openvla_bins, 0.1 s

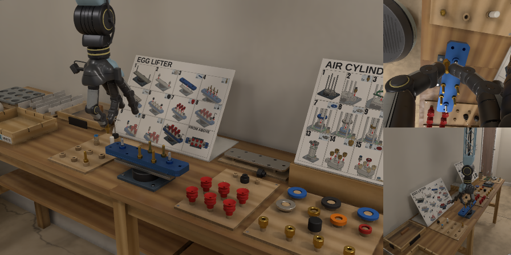R -242 -28 1248, 3 92 39, 49 -36 80, 3, tips 0 -15 175, 30 107 171, 0 12 178, -30 95 176. Base. Camera 1381, -1 -93 -36

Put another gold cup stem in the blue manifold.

136 129 124 129 140 132 0 128 128 128 128 128 128 128 128 128 128 128 128 128 128 128
